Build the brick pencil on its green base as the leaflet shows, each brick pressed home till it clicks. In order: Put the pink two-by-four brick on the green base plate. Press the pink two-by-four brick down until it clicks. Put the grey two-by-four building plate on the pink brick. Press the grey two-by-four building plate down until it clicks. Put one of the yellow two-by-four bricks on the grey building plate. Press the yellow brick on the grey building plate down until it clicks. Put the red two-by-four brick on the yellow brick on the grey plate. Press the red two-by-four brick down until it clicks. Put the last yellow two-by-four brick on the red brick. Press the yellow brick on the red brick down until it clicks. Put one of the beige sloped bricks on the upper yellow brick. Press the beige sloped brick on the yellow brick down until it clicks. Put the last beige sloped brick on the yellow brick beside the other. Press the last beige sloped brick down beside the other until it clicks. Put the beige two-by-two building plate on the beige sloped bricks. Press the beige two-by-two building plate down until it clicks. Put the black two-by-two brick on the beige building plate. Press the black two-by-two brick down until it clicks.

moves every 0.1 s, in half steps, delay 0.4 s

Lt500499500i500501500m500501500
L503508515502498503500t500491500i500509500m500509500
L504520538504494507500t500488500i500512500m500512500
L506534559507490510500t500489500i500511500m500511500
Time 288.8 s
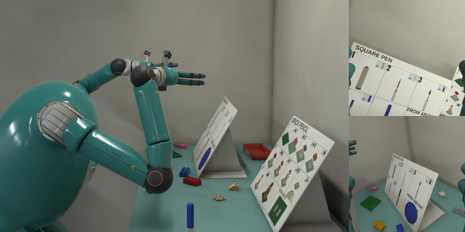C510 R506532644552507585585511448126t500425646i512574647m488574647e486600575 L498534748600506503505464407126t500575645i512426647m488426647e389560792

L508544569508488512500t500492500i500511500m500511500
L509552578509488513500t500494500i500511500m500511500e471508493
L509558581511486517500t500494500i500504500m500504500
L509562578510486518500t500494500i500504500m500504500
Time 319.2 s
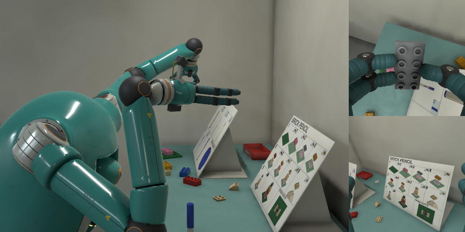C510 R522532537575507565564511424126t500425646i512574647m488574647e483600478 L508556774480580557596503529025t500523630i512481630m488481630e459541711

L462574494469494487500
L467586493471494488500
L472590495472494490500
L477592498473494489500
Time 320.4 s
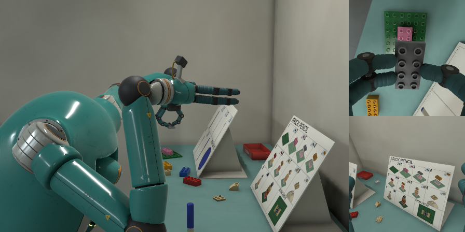C510 R522532537575507565564511424126t500425646i512574647m488574647e483600478 L492605773496600508592501539025t500523630i512481630m488481630e443559716

L496546505496500498500
L498524501
hold
hold
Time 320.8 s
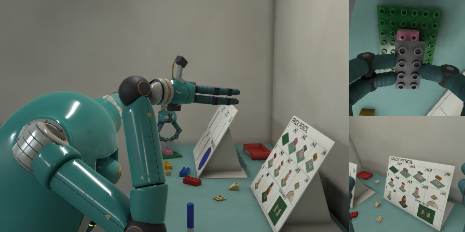C510 R522532537575507565564511424126t500425646i512574647m488574647e483600478 L490621775499600500592500540025t500523630i512481630m488481630e444566716

Li500505498
hold
L500502500501500497500
L500504500500500493500
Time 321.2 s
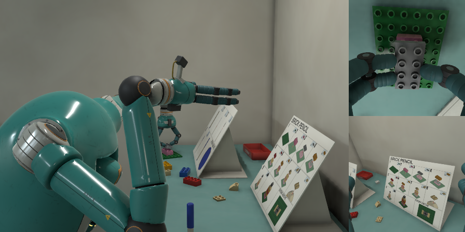C510 R522532537575507565564511424126t500425646i512574647m488574647e483600478 L489624775500600499592500540025t500523630i512481630m488481630e445567715

L497506499500498493500
L497508499
L500508500501500497500
L502508499
L500506500
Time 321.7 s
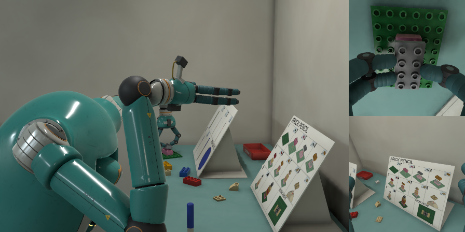C510 R522532537575507565564511424126t500425646i512574647m488574647e483600478 L489625775503600499591497540025t500523630i512481630m488481630e442568715

L500508500
hold
L500504500
hold
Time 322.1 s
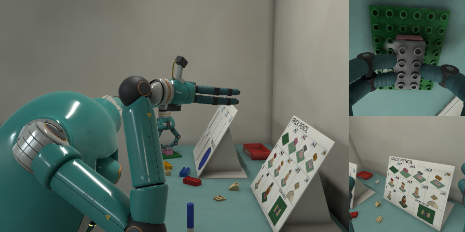C510 R522532537575507565564511424126t500425646i512574647m488574647e483600478 L489627775505600500591496540025t500523630i512481630m488481630e442569715

hold
L500502500t500497498i500503499m500502499
L500500500t500500501i500501500m500501500
Lt500502500i500498500m500498500
L500498500t500503500i500497500m500497500
Lt500505500i500495500m500495500
L500494500t500510501i500489500m500488500
L500486500t500512506i500482511m500481511
L500480500t500515514i500482516m500482516
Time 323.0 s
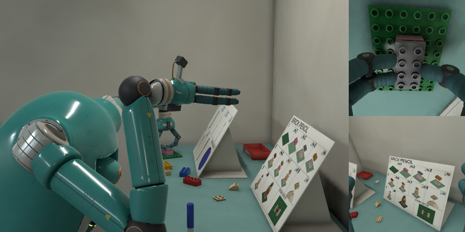C510 R522532537575507565564511424126t500425646i512574647m488574647e483600478 L489627775505600500591496540026t500524630i512481630m488481630e442570715

L500486500t500512513
Li500494506m500495506
hold
hold
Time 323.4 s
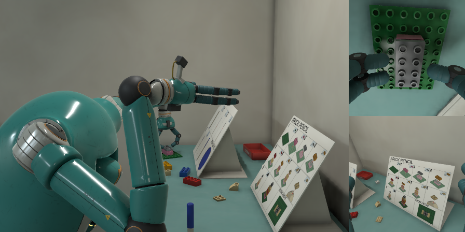C510 R522532537575507565564511424126t500425646i512574647m488574647e483600478 L489624775505600500591496540060t500539638i512462640m488461641e441568715

hold
hold
L496482498499500503500
L489466495499500506500
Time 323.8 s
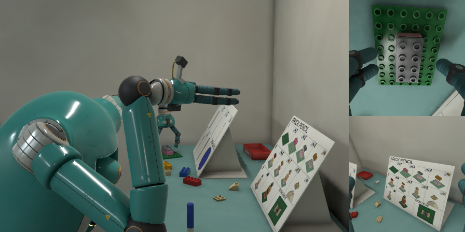C510 R522532537575507565564511424126t500425646i512574647m488574647e483600478 L489623775505600500591496540073t500546646i512456646m488456647e441568715

L478470488498500511500e490486499
L466488485497500514500e484498501
L463502484496500515500
L469508487496500512500
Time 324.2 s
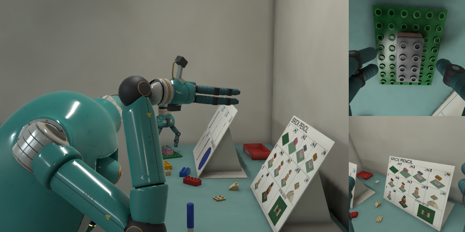C510 R522532537575507565564511424126t500425646i512574647m488574647e483600478 L489621775503600499591497540072t500545646i512456646m488456647e441566716

L483512492498500508500
L493516497
L500518500
L499524498
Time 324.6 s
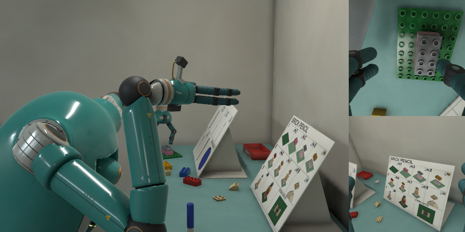C510 R522532537575507565565511424126t500425646i512574647m488574647e483600478 L482619771494600497591507540072t500546646i512456646m488456647e437565716

L497530499
L497532499t500500501
L497532499
L494528499
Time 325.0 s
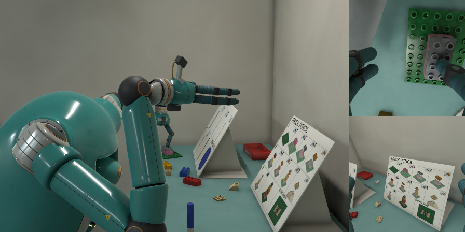C510 R522532537575507565564511424126t500425646i512574647m488574647e483600478 L480621771493600498591507541072t500545645i512456646m488456647e437566715

L494512499t500502502
L494496499t500503502
L497494499
hold
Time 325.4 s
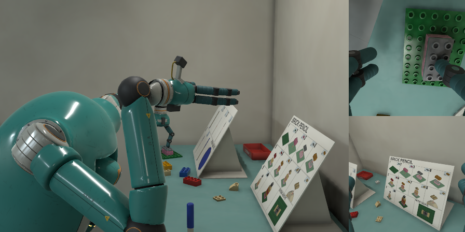C510 R522532536575507565564512424126t500425646i512574647m488574647e483600478 L481621771495600500591505541070t500543644i512456646m488456647e435567715

hold
Lt500499499
hold
hold
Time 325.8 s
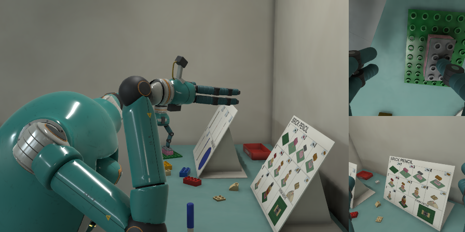C510 R522532537575507565564511424126t500425646i512574647m488574647e483600478 L480620771492600497591508540073t500546646i512456646m488456647e437566715

L502500499
hold
hold
hold
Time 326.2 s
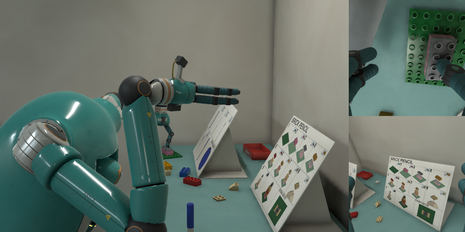C510 R522532537575507565564511424126t500425646i512574647m488574647e483600478 L480620771491600497591509540072t500545645i512456646m488456647e437565716

L497500499
L496500498
L496510498
L499520498
L500522500
L497524499
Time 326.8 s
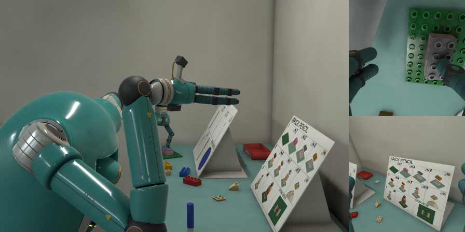C510 R522532537575507565564511424126t500425646i512574647m488574647e483600478 L480620771491600497591509540072t500545645i512456646m488456647e436565715

Lt500502501
L496518501
L496504501t500503502
L496490498t500504502
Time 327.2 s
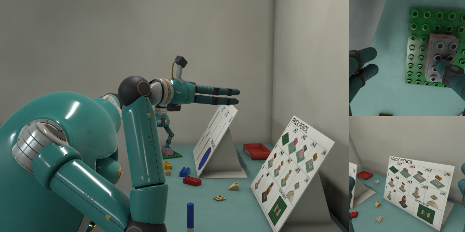C510 R522532537575507565564511424126t500425646i512574647m488574647e483600478 L480622770493600498591507540070t500543644i512456646m488456647e436567715

L499488498
hold
Lt500499500
hold
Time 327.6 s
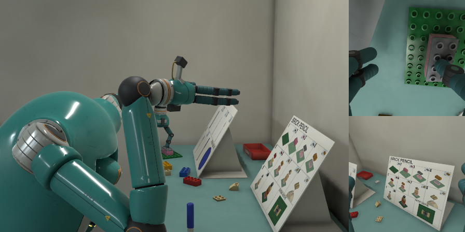C510 R522532537575507565564511424126t500425646i512574647m488574647e483600478 L480621770493600498591508540072t500545646i512456646m488456647e435566715

hold
L498500501t500499499
hold
L500510500
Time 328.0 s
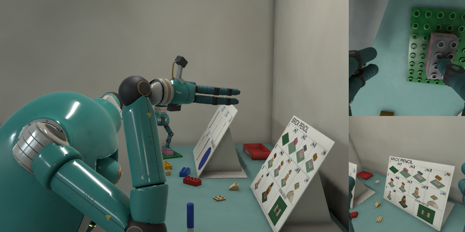C510 R522532537575507565564511424126t500425646i512574647m488574647e483600478 L480620770491600497591509540073t500546646i512456646m488456647e436565715

L500520500
L500522500
L497524499t500501501
hold
L496518501
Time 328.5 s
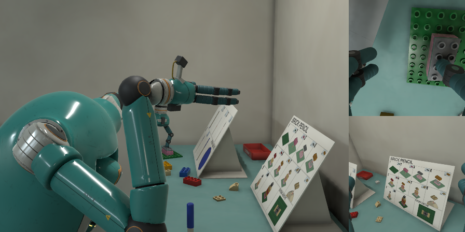C510 R522532537575507565564511424126t500425646i512574647m488574647e483600478 L480622770492600497591509540071t500544645i512456646m488456647e436566715

L496504501t500503502
L494490499
L497488499
hold
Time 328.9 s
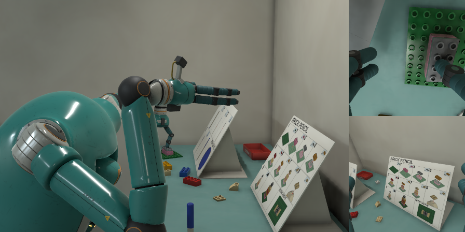C510 R522532537575507565564512424126t500425646i512574647m488574647e483600478 L480622770494600498591506540070t500543644i512456646m488456647e435566715

Lt500499500
Lt500499499
hold
L499496498
